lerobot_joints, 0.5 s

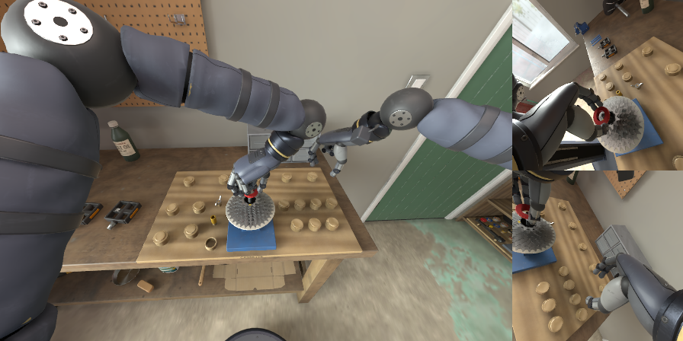R joints 109 58 -95 111 94 -61 15, 522 -180 226, 0 -1 -100, 76 65 0, 47, tips 15 15 124, 24 78 125, 7 78 125, -10 41 66, -21 39 59. L joints 127 -3 -119 88 127 -105 172, 440 30 210, -1 2 -100, 17 -99 -2, 34, tips 15 -20 124, 24 -69 125, 6 -69 125, -10 -42 57, -22 -41 52. Torso joints 704. Base. Camera 134 2 543, 75 3 -66, 3 -100 0
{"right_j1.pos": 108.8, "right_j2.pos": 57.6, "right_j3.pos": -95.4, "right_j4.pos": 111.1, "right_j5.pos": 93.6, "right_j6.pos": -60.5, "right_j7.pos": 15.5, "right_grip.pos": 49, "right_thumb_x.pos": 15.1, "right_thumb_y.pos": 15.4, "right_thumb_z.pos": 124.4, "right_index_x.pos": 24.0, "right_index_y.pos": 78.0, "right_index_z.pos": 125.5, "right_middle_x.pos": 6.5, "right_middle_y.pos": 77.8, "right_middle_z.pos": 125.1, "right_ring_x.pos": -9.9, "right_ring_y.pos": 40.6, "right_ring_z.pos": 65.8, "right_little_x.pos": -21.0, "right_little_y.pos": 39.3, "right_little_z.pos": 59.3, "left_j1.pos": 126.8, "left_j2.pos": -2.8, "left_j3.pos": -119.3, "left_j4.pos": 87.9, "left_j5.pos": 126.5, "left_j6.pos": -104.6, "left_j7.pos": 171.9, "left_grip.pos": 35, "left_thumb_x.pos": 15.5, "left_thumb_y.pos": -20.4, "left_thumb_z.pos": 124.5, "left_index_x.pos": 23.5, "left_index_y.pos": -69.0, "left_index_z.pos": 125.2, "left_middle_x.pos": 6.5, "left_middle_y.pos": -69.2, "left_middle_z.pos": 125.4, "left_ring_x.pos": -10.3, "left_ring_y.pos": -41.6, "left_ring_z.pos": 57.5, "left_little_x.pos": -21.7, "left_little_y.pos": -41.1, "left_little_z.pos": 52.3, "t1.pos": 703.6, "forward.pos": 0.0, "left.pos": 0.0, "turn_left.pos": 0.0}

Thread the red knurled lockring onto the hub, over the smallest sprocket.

{"right_j1.pos": 108.7, "right_j2.pos": 57.5, "right_j3.pos": -95.5, "right_j4.pos": 111.1, "right_j5.pos": 93.5, "right_j6.pos": -60.5, "right_j7.pos": 15.5, "right_grip.pos": 49, "right_thumb_x.pos": 15.3, "right_thumb_y.pos": 15.6, "right_thumb_z.pos": 124.4, "right_index_x.pos": 24.0, "right_index_y.pos": 78.2, "right_index_z.pos": 125.5, "right_middle_x.pos": 6.5, "right_middle_y.pos": 77.8, "right_middle_z.pos": 125.1, "right_ring_x.pos": -9.9, "right_ring_y.pos": 40.6, "right_ring_z.pos": 65.9, "right_little_x.pos": -21.5, "right_little_y.pos": 39.3, "right_little_z.pos": 58.7, "left_j1.pos": 126.2, "left_j2.pos": -3.8, "left_j3.pos": -121.8, "left_j4.pos": 88.8, "left_j5.pos": 126.7, "left_j6.pos": -101.1, "left_j7.pos": 172.2, "left_grip.pos": 20, "left_thumb_x.pos": 15.3, "left_thumb_y.pos": -28.9, "left_thumb_z.pos": 122.7, "left_index_x.pos": 23.8, "left_index_y.pos": -65.5, "left_index_z.pos": 124.7, "left_middle_x.pos": 6.3, "left_middle_y.pos": -63.7, "left_middle_z.pos": 123.7, "left_ring_x.pos": -10.5, "left_ring_y.pos": -41.8, "left_ring_z.pos": 57.3, "left_little_x.pos": -21.3, "left_little_y.pos": -41.1, "left_little_z.pos": 52.2, "t1.pos": 703.8, "forward.pos": 0.1, "left.pos": 0.0, "turn_left.pos": 0.0}
